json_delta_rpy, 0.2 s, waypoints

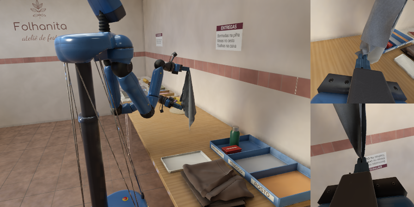R 586 34 514, 97 14 -21, -15 99 0, 2. L 569 102 209, 75 -56 -35, -60 -80 0, 2. Base. Camera -116 -1397 720, 29 92 -28, 95 -31 -4

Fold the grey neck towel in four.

{"right": {"position": {"x": 0.0, "y": 0.0, "z": 0.1}, "rotation": {"roll": -0.1, "pitch": 0.0, "yaw": 0.0}, "grip": 0.00}, "left": {"grip": 0.00}, "base": {"forward": 0.0, "left": -0.1, "turn_left": 0.0}}
